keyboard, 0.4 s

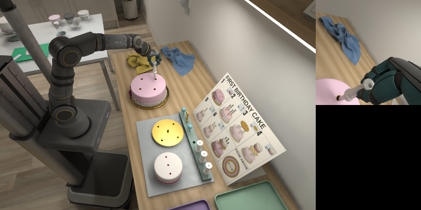R -49 675 851, 0 100 0, 85 0 52, 10, tips 13 26 105, 18 49 106, 4 49 105. Base. Camera 882, -3 77 63, 100 4 0

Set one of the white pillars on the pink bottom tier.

> d1 f21 w1 x10
